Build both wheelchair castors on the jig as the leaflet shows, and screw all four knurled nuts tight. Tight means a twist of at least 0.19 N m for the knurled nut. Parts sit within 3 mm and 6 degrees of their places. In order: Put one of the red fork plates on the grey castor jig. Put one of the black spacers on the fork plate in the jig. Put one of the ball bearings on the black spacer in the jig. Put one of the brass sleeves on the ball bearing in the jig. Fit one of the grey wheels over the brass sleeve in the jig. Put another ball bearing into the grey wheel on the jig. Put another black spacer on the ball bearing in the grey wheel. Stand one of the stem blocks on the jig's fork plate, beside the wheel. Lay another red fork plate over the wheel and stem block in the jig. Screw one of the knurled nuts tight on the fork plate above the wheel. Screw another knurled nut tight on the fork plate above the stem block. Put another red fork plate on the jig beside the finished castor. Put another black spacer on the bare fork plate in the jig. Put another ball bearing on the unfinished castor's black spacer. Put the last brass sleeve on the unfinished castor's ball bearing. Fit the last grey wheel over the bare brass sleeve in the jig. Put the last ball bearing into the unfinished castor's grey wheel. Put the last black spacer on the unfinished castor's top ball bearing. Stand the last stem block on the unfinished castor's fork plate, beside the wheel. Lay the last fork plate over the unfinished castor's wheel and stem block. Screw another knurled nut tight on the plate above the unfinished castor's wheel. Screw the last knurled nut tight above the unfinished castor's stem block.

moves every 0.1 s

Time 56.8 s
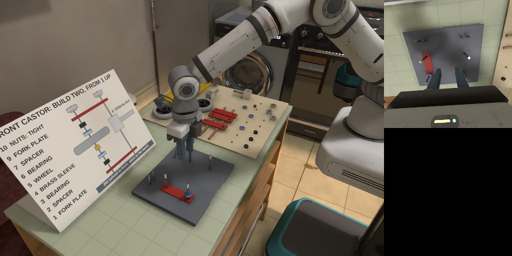C537 R496639407501600500551500586034e577537424

R499500558
R498500559
R496502558
R496504558500500500493
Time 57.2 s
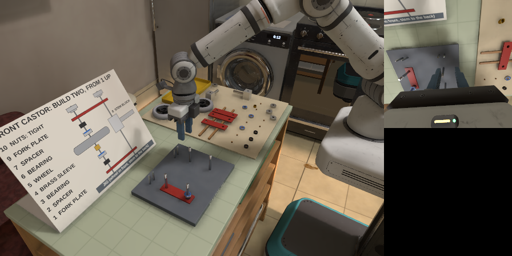C537 R495639431501600500551500586034e576535435

R498507556
R500509556
R501512556
R499512557
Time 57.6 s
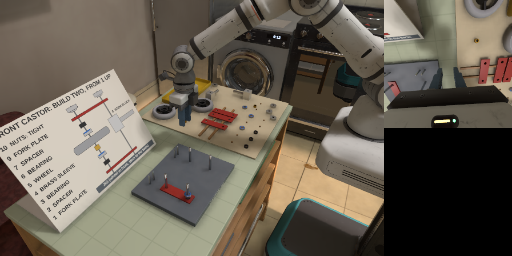C537 R495644454501600500551500586027e575537446

R496512558
R496511554
R497512546
R498511535
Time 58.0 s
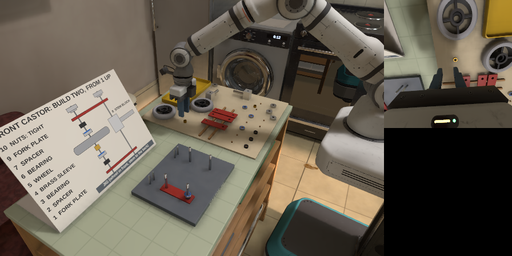C537 R493648474501600500551500586027e572542457

R500509525
R501505515
R501502506
hold
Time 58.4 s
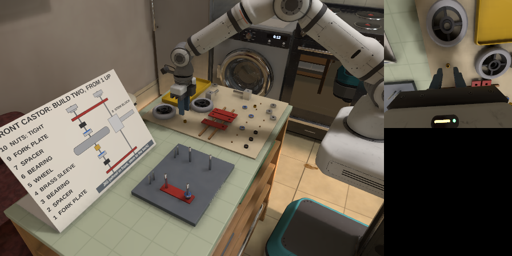C537 R493650480501600500551500586027e571545461

hold
hold
hold
R500499499
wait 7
R501504500
R502512499
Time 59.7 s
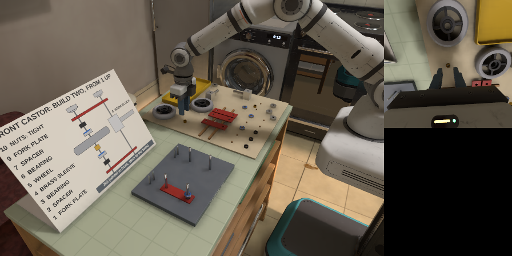C537 R493651480500600500551500586027e571545461

R503519499
R502522499
R501519500
R500515500
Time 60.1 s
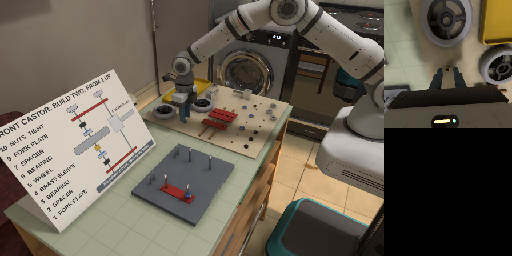C537 R494659479501600500551500586027e569548462

R500510500500500501473
hold
hold
hold
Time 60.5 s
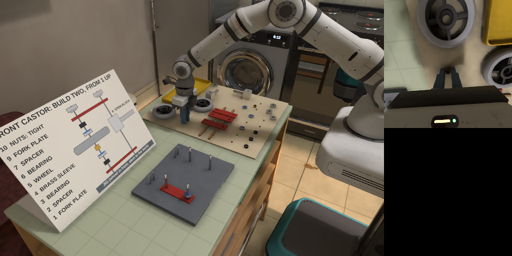C537 R494662479500600500551500586012e568549462

hold
hold
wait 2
R501488500
R501475499
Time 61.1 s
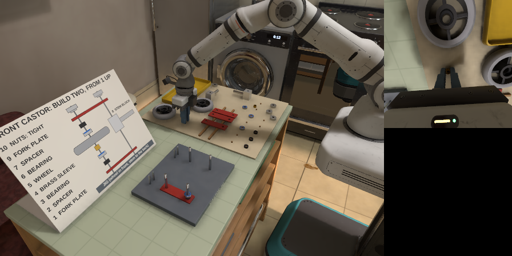C537 R494660479500600500551500586011e569549462

R501460495
R500454489
R499458477
R500468465
